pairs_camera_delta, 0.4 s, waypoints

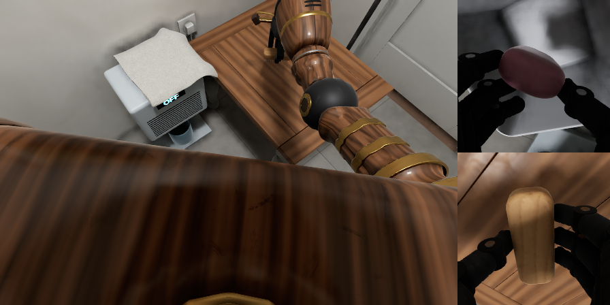R 161 -330 759, 1 34 94, 8 -94 34, 30, tips 0 -25 145, 23 23 146, 0 23 146, -23 23 146. L -440 147 1012, 13 45 88, -78 -50 37, 31, tips 0 28 144, 23 -33 147, 0 -21 146, -23 -15 144. Head 8 69. Camera 1169, 0 -36 -93

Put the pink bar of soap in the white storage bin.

R: position x=+0 y=+17 z=+45 rotation rx=+0.0 ry=+0.0 rz=+0.0 grip=-14 thumb thumb_x=+0 thumb_y=+21 thumb_z=-8 index index_x=+0 index_y=-12 index_z=-4 middle middle_x=+0 middle_y=-11 middle_z=-3 ring ring_x=+0 ring_y=-13 ring_z=-4 | L: position x=+0 y=+17 z=+45 grip=-15 thumb thumb_x=+0 thumb_y=-18 thumb_z=-6 index index_x=+0 index_y=+26 index_z=-8 middle middle_x=+0 middle_y=+2 middle_z=+0 ring ring_x=+0 ring_y=+0 ring_z=+0
